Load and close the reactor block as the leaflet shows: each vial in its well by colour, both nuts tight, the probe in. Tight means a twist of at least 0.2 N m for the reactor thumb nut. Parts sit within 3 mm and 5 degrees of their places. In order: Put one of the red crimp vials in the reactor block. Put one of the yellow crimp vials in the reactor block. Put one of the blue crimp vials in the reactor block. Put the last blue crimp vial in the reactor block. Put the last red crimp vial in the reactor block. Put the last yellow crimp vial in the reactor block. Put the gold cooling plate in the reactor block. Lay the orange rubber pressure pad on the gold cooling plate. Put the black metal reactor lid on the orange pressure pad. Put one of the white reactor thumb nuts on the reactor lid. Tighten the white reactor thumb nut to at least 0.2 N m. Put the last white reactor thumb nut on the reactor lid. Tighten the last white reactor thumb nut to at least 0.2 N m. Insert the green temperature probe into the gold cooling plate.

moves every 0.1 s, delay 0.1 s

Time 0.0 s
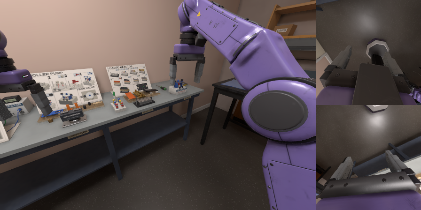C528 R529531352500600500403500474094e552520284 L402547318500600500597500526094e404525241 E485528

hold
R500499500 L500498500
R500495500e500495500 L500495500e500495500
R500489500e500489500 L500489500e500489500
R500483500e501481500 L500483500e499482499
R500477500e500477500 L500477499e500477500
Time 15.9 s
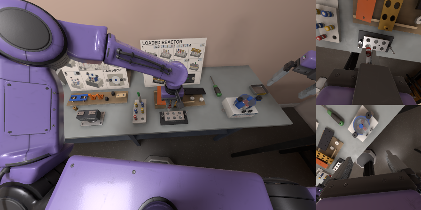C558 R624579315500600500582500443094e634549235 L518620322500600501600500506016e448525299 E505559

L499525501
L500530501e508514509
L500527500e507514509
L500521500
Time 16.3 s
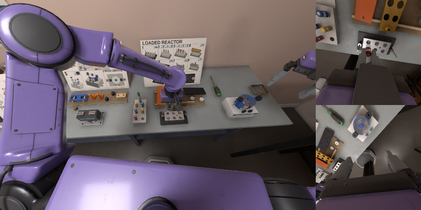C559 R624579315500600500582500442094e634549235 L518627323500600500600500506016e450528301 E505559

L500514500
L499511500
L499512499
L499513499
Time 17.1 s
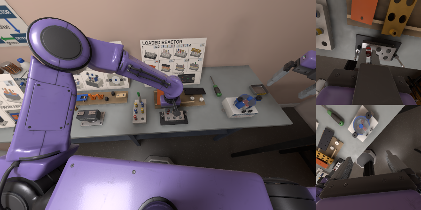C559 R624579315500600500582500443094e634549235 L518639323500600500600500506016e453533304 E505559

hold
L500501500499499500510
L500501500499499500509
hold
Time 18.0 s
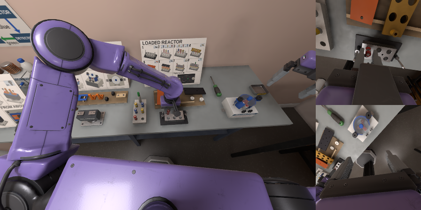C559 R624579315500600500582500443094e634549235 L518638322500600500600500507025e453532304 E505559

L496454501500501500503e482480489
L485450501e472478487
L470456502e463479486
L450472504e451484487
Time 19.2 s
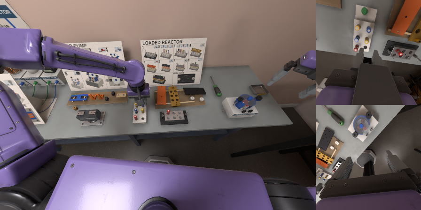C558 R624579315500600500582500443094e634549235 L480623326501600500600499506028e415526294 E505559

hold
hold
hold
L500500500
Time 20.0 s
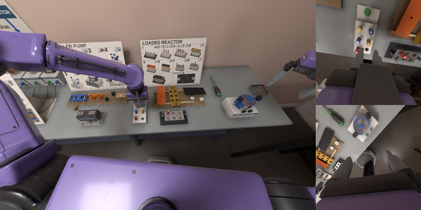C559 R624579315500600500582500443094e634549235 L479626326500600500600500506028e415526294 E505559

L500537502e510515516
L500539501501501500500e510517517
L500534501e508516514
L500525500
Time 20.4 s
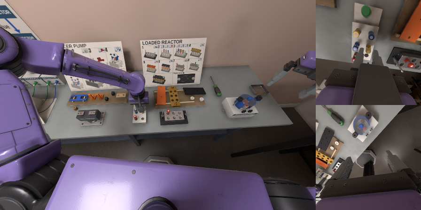C559 R624579315500600500582500443094e634549235 L479640326500600500600500505028e419532300 E505559

L499517500
L499509499
hold
L500501500
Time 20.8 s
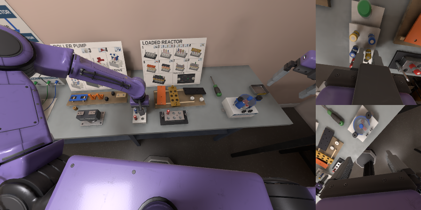C559 R624579315500600500582500442094e634549235 L479644326500600500600500505028e421534302 E505559

hold
L500500500500500500485
hold
hold
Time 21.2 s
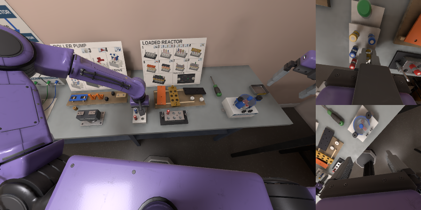C559 R624579315500600500582500443094e634549235 L479644326500600500600500505016e421534302 E505559

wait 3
L500491500
L500481500
L500464500e489485486
L501452500e486481481
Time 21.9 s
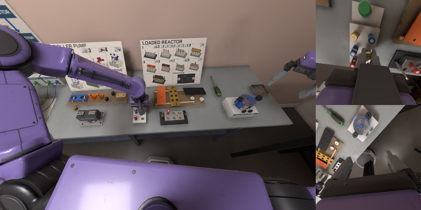C559 R624579315500600500582500443094e634549235 L479640326500600500600500505016e419531299 E505559

L503441500e487478477
L510438499e494477478
L527446498e512480487
L547460496e532484499
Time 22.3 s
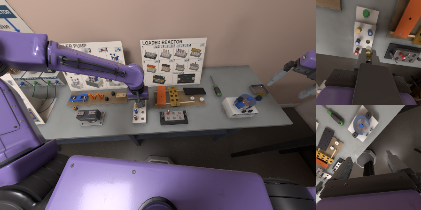C558 R624579315500600500582500443094e634549235 L481621326500600501600500505016e417524292 E505559

L566478495499499500500e553490510
L577490495e564497514
L581498495e568504514
L579502495e567509512
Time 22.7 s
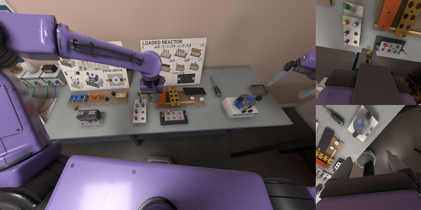C559 R624579315500600500582500442094e633549235 L502613325499600500600501506016e436521296 E505559

L567510495e558513510
L551518496e547516508
L531522497e530515507
L514520499e516511505
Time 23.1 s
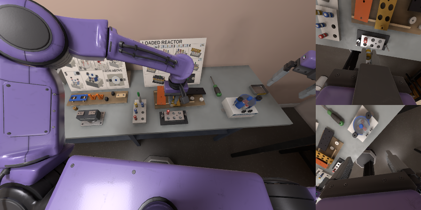C558 R623579315500600500582500443094e633549235 L523615323499600500600501506016e451525298 E505559

L504513500e506506504
hold
hold
hold
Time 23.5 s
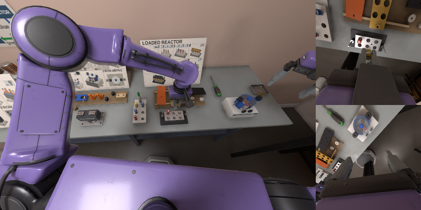C559 R624579315500600500582500443094e634549235 L527621323500600500600500506016e456528300 E505559

hold
L500507501
L499516501
L499529501
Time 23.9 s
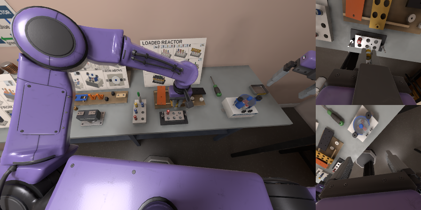C559 R624579315500600500582500443094e634549235 L527621323500600500600500506016e456528300 E505559

L499536500
L500534500e509517508
L500526500
L500518500
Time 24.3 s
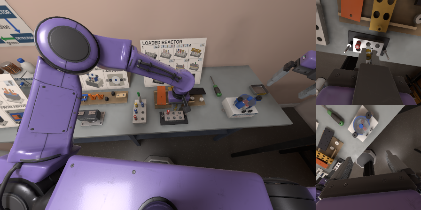C559 R624579315500600500582500443094e634549235 L527632323500600500600500506016e459532302 E505559

L499513500
L500512500
L500513500
L500514500
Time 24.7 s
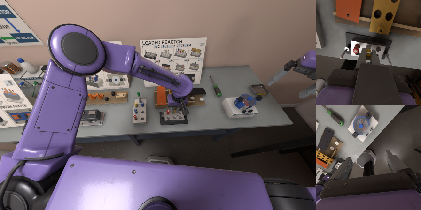C559 R624579315500600500582500442094e634549235 L527637323500600500600500506016e460535303 E505559

L500513500
L500508500
L500504500
hold
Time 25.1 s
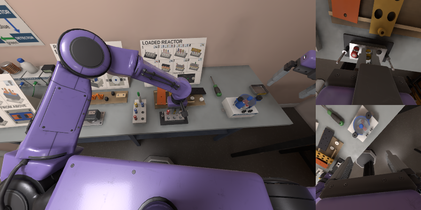C559 R624579315500600500582500443094e634549235 L527642323500600500600500506016e462537304 E505559

hold
L500500500500500500510
L500500500500500500509
hold
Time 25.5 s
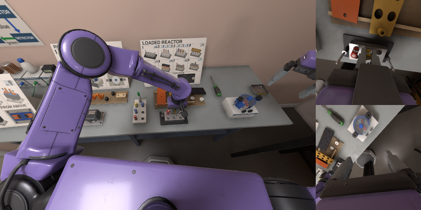C559 R624579315500600500582500443094e634549235 L527642323500600500600500506025e462537304 E505559

hold
L499496500
L499489500
L499475500e491489497
L500459500e487482493
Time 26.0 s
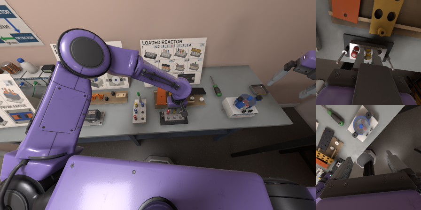C559 R624579315500600500582500443094e634549235 L527640323500600500600500506025e461535303 E505559

L494449501e480477491
L484446504e473474489
L467455509500500501503e462477491
L449470514e452483494
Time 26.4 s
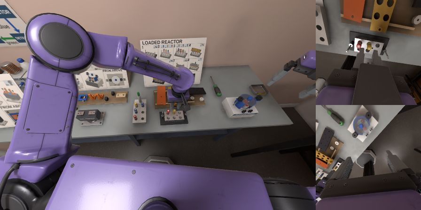C558 R623579315500600500582500443094e633549235 L524623324500600501600500506025e452527300 E505559

L434485518e444489495
L426495521e440495495
L426499521e441500493
L427501520e443503491
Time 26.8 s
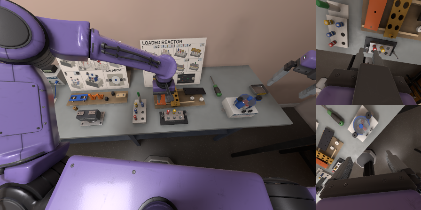C559 R624579315500600500582500443094e634549235 L503617330500600501600500506028e432524298 E505559

L436506517e452507492
L449514514
L466521509
L482521505
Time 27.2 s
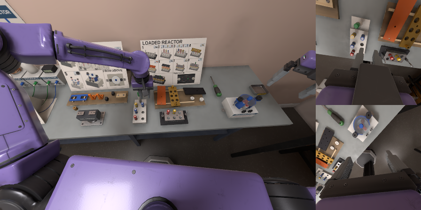C558 R624579315500600500582500443094e634549235 L482620336500600501600500506028e418527296 E505559

L493515502
L498508500
hold
hold
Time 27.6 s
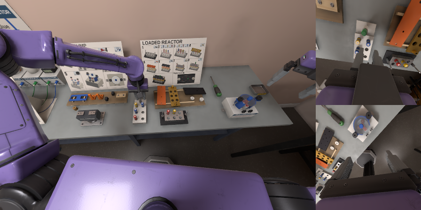C559 R624579315500600500582500443094e633549235 L479625337500600500600500506028e417529297 E505559

hold
hold
L500506500
L500514501
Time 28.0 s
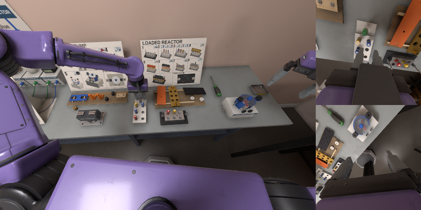C559 R624579315500600500582500443094e634549235 L479625337500600500600500506028e418529297 E505559

L500528501
L500537502e506518514
L500539501
L500534501
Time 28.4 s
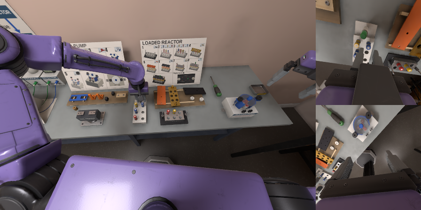C558 R624579315500600500582500443094e634549235 L479633337499600500600501506028e420532300 E505559

L500525500
L500517500500501499500
L500509500
hold
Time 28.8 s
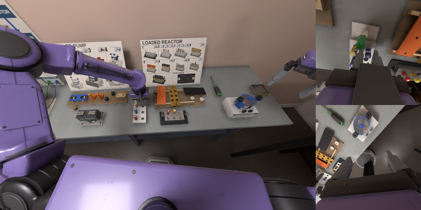C559 R624579315500600500582500442094e634549235 L479643337500600500600500506028e422536304 E505559

hold
hold
L500500499500500500484
hold
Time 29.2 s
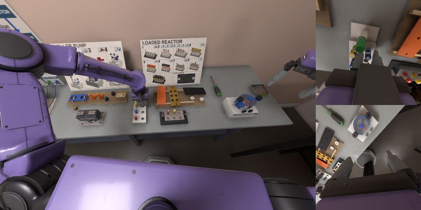C559 R624579315500600500582500443094e634549235 L479644338500600500600500505028e422537304 E505559

hold
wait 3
L499492500
L499482500
L500465500e491485488
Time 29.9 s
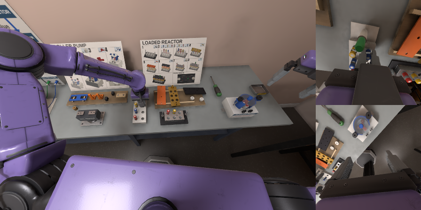C559 R624579315500600500582500443094e634549235 L479643337500600500600500505016e421536303 E505559

L500452500e489480484
L502441500e489477480
L506438498e494476480
L522446494e508478486
